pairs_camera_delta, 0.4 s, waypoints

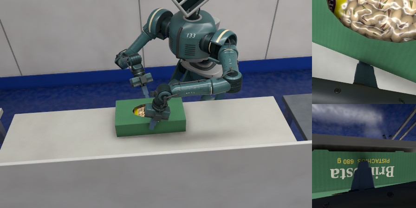R -47 -34 1669, 31 95 8, 89 -32 33, 0. L -21 106 1484, -27 75 61, 96 14 25, 0. Base. Camera 1123, -4 -75 -66

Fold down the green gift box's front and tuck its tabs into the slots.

R: position x=+2 y=+11 z=-11 rotation rx=+1.3 ry=-0.1 rz=-0.1 | L: position x=-1 y=-2 z=+3 rotation rx=+0.2 ry=+0.1 rz=+0.0 | base forward=+0 left=+0 turn_left=+0.0
